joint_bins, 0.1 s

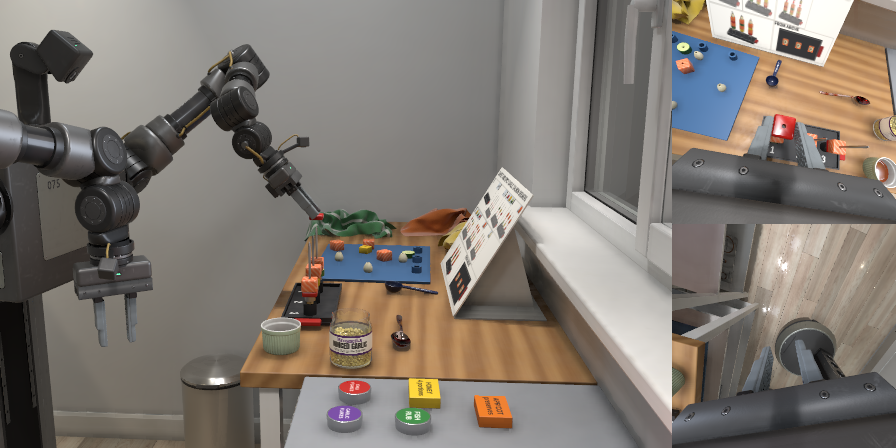R joints 125 41 -115 134 -72 18 45, 400 -268 102, 0 0 -100, -71 -71 0, 32. L joints 140 37 -125 133 -72 -13 14, 526 305 202, 63 15 -76, 24 -97 0, 30. Torso joints 656. Base. Camera 1056 -1172 511, -30 93 -21, 95 31 0

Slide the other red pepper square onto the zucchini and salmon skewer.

128 128 128 128 128 128 128 75 127 128 128 129 128 126 129 58 128 128 128 128
